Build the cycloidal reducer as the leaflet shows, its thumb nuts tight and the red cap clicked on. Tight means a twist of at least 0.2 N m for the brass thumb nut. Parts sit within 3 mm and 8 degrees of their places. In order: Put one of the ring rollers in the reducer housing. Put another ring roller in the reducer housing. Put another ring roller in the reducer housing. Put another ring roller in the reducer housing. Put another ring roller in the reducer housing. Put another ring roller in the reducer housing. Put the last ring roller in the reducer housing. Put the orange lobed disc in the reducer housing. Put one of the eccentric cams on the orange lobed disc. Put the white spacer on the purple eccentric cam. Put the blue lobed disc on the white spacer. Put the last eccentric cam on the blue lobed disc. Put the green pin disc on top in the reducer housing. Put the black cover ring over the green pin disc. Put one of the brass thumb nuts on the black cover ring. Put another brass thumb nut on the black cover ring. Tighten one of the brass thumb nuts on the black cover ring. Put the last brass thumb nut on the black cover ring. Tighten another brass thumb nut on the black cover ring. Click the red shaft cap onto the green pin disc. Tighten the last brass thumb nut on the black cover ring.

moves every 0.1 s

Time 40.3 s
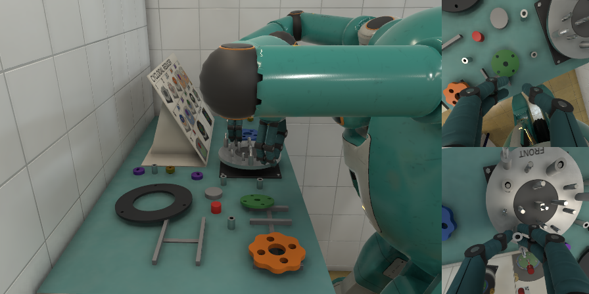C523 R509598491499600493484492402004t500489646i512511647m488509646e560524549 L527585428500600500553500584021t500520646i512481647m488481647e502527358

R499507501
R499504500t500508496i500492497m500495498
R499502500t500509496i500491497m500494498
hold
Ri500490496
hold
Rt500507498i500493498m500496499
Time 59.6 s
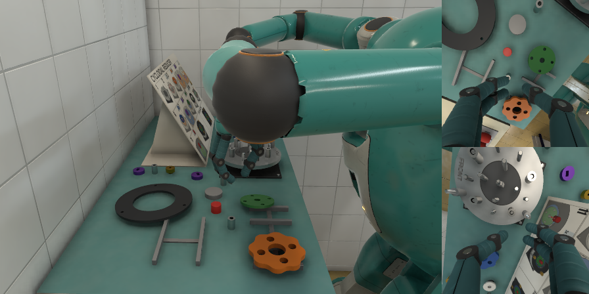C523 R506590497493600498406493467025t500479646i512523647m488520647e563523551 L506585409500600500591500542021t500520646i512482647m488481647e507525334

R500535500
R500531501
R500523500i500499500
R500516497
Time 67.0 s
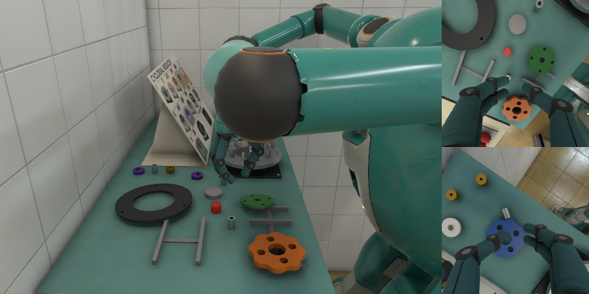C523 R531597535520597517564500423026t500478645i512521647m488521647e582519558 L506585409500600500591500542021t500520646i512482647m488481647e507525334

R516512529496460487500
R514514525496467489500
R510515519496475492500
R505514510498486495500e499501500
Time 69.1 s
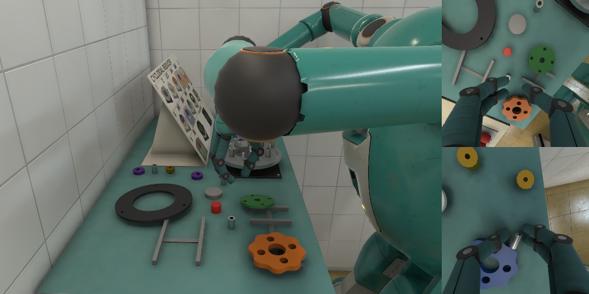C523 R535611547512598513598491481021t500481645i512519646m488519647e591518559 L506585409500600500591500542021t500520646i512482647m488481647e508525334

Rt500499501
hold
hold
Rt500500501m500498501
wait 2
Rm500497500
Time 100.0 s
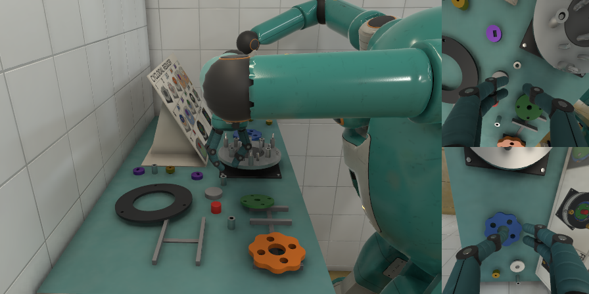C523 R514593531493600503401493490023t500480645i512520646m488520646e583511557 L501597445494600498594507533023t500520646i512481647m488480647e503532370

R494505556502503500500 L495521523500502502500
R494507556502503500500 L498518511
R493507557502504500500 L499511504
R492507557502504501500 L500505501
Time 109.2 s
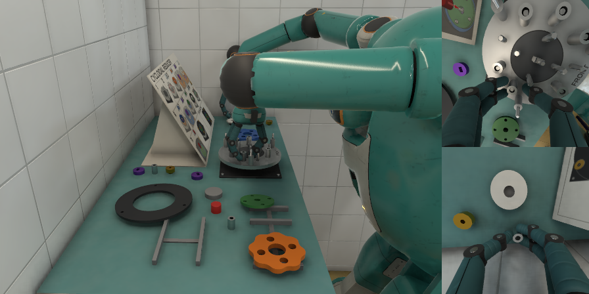C523 R508610585493599509400493500005t500489645i512510646m488512646e577522557 L514600466492600498596508525021t500520646i512481646m488481647e509534393

R500489499 L500488500t500501499i500499500
R500477497 L499475497
R501468491 L498464487t500501500
R500466483500499500500 L496461473500501500500
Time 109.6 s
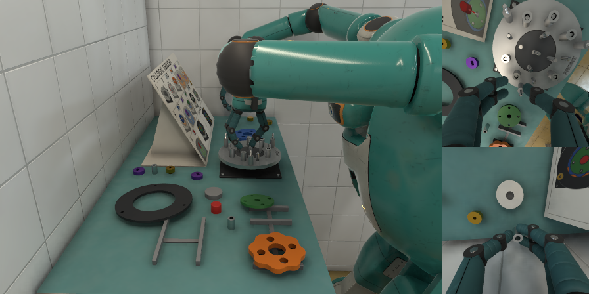C523 R508599582493599509400493500005t500489645i512510646m488512646e580518557 L513588462492600499596508525023t500521645i512480646m488481647e508529390

R499468474500498500500 L493468459500502500500
R499474465500497499500m500494497 L491481448500503499500
R498481458500496499500 L491491443499503499500
R498486454500496500500 L491496442499502500500
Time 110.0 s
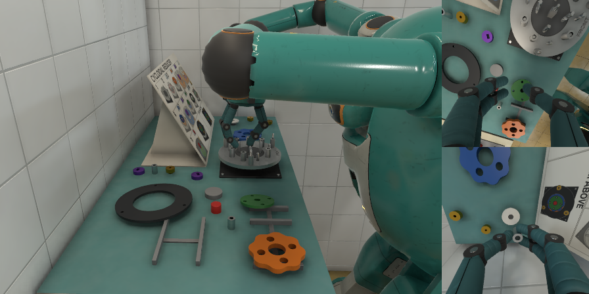C523 R507589566493599509400493495005t500489645i512509646m488511645e584513557 L510580439492600499597508521023t500521646i512480646m488481647e503523369

R499491451500496500500e501491499 L491500443499502500500
R499494448499495500500 L491504445499503499500
R497496445499495500500 L491510449
R496499444499495499500 L492518454500502499500
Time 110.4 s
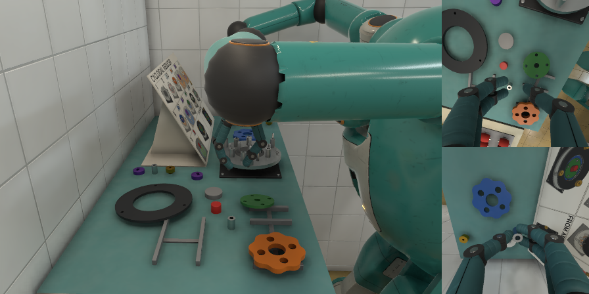C523 R507587543492599508401493488005t500489645i512509646m488511645e583510556 L506583415493600499598507518023t500521646i512480646m488481647e505524344

R497499444500495500500 L494525462500502500500
R499498444500495500500 L495531469
R500499444499495500500 L497534479499501500500
R498500444499495500500e472501490 L498532488
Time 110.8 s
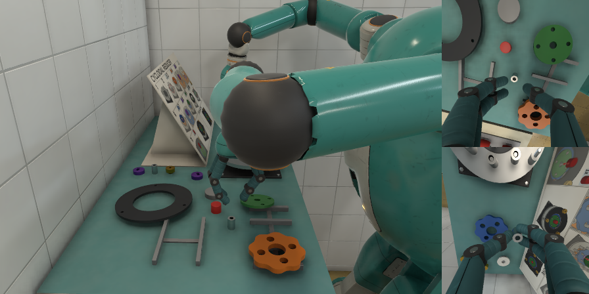C523 R506586518491599508402493480005t500489645i512509646m488511645e574512554 L504597403493600499598507516023t500521646i512480646m488481647e509530330

R498501445500495500500e468501487 L499523495
R499501445500495499500e466503485 L499514498
R499501446499495499500e466504483 L500507499
R499501449499496500500
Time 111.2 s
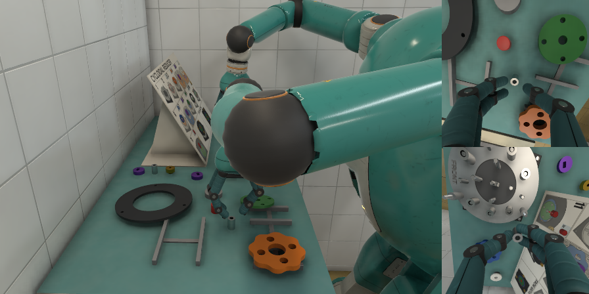C523 R505586494491599507404493473005t500489645i512509646m488511645e559513547 L504602402493600499598508516023t500521646i512480646m488481647e510534329

R499506459500497500500
R499513471500497500500
R499514483m500495499
R500511493
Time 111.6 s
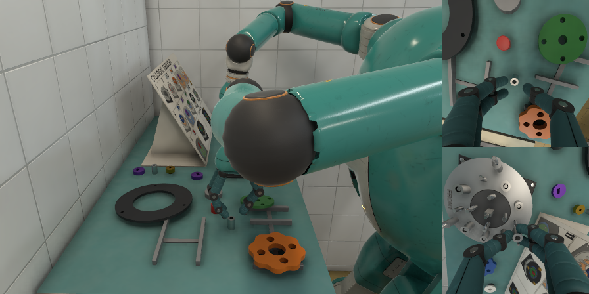C523 R505591482491599507405493470005t500489645i512509646m488511646e549517541 L504603402493600499598508516023t500521646i512480646m488481647e510534329

R501506498
hold
R500500500
hold
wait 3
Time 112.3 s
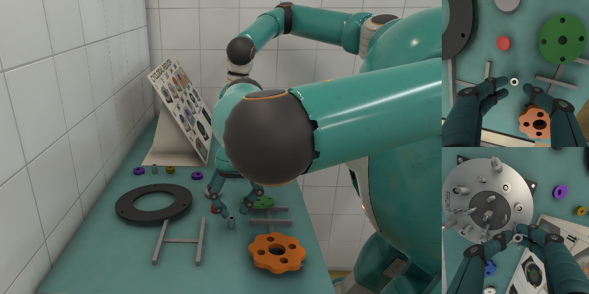C523 R505592482491599507405493470005t500489645i512509646m488511646e549517541 L504602402493600499598508516023t500521646i512480646m488481647e510534329

R500502500 L500508501
R499503500 L500516501
R499504500 L499516501
R499503500 L499511500
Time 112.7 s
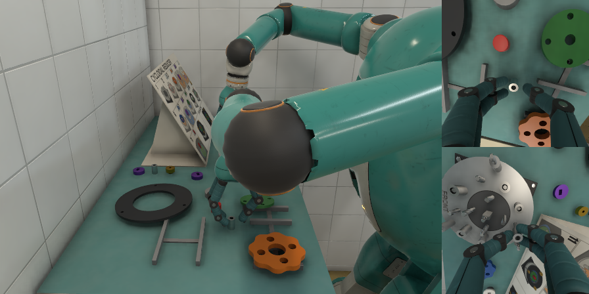C523 R505593482491599507405493470005t500489645i512509646m488511646e548518541 L504608403493600499598507516023t500521646i512480646m488481647e510537330

R500504499 L500506500
R500504499
R500504500
hold
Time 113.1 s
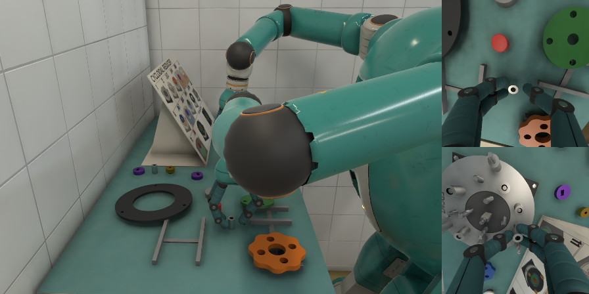C523 R505595482491599506405493470005t500489645i512509646m488511646e548519540 L504609403493600499598508516023t500521646i512480646m488481647e510538330

R500501500
hold
hold
hold
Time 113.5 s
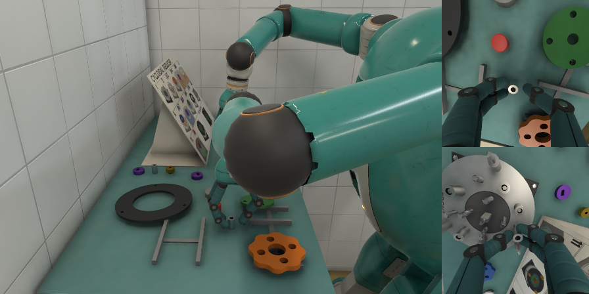C523 R505595482491599507405493470005t500489645i512509646m488511646e548519540 L504609403493600499598508516023t500521646i512480646m488481647e510538330

R500504500
R500508500
R500509500
R500509500
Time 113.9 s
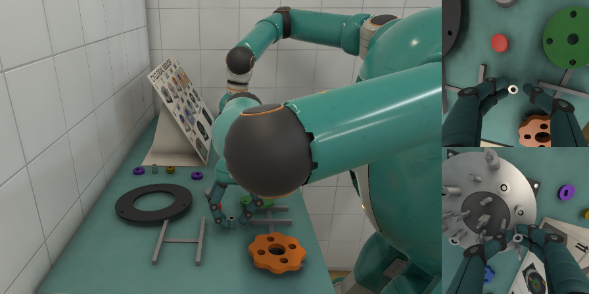C523 R505598482491599507405493470005t500489645i512509646m488511646e548521540 L504609403493600499598508516023t500521646i512480646m488481647e510538330

R500507500
R500504500
hold
R500501500
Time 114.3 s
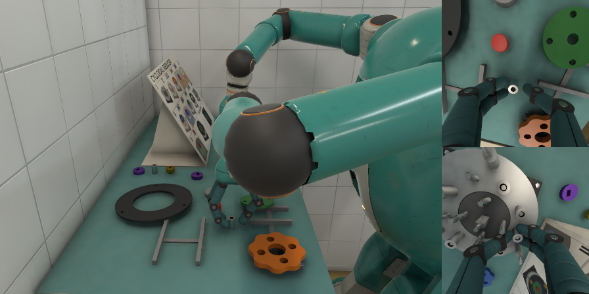C523 R505600482490599507405493470005t500489645i512509646m488511646e547522540 L504609403492600499598508516023t500521646i512480646m488481647e510538330

hold
hold
Rt500505498i500496498m500496498 Lt500495500i500504500m500504500
Rt500502499i500498499m500499499 Li500505500m500505500
Rt500499500i500501500m500501500 Lt500495500m500505500
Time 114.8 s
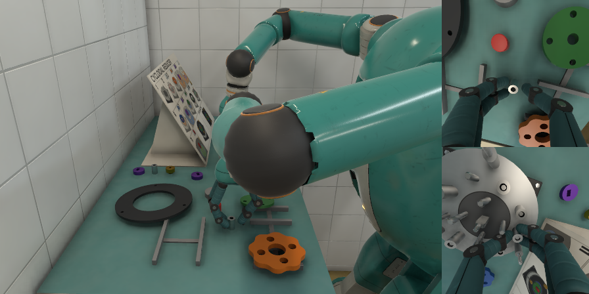C523 R505600482491599506405493470005t500488645i512509646m488512646e547522540 L504609403493600499598508516018t500518646i512482647m488483647e510538330

Rt500498500i500502500m500502500 Lt500495500i500505500m500505500
Rt500497500i500504500m500503500 Lt500495500i500505500m500505500
Rt500496500i500505500m500504500 Lt500495500i500505500m500505500
Rt500494500i500508500m500506500 Lt500495500i500505500m500505500
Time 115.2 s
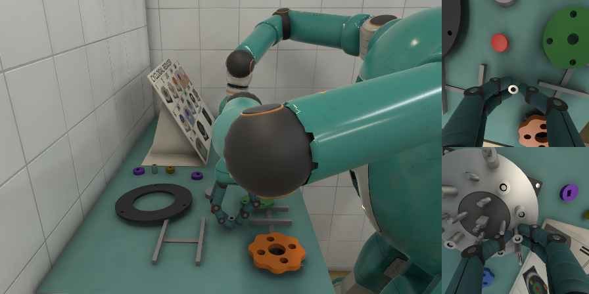C523 R505600482491599507405493470011t500485645i512513646m488514646e547522540 L504609403493600499598508516008t500513646i512488647m488488647e510538330

Rm500504500 Lt500499500i500501500m500501500
Ri500504500 Lt500496498i500502499m500503499
Lt500493496i500505497m500505497
R500499500 Lt500490496i500507497m500507497
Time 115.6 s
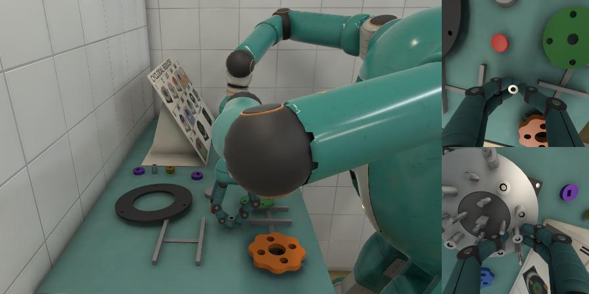C523 R505600482491599507405493470021t500481645i512518646m488518646e547522540 L504609403493600499598508516006t500512646i512488647m488489647e510538330

R500495500 Lt500491496
R500489500
R500483500
R500481500
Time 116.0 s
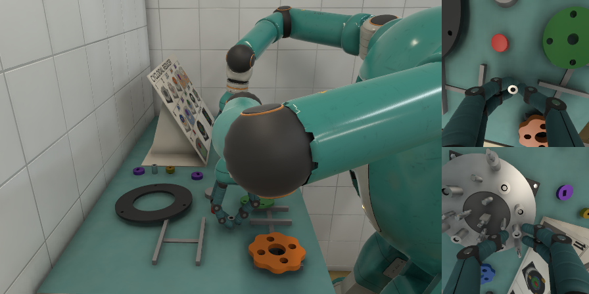C523 R505596482490599506405493470021t500481645i512518646m488518646e548520541 L504609403493600499598508516004t500511645i512489646m488490647e510538330

R500488500
R500496500
Re500496499
hold
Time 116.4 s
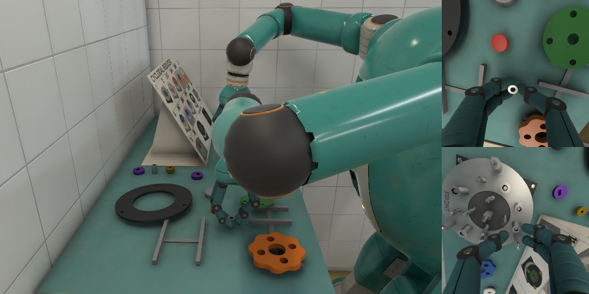C523 R505592482491599507405493470021t500481645i512518646m488518646e549518541 L504609403493600499598508516004t500511645i512489646m488490647e510538330

hold
hold
hold
R503494509 L500488500
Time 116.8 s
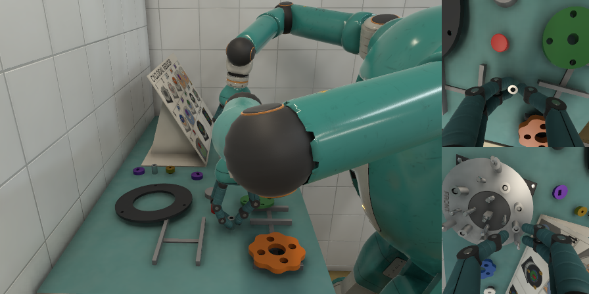C523 R505593482491599507405493470021t500481645i512518646m488518646e549517540 L504609403493600499598507516004t500511645i512489646m488490647e510538330

R507487519 L501475501500501500500
R511479530499500499500 L502465505500503500500
R515474539499500498500 L504462510500505500500
R516470544499500498500 L506461519500509500500
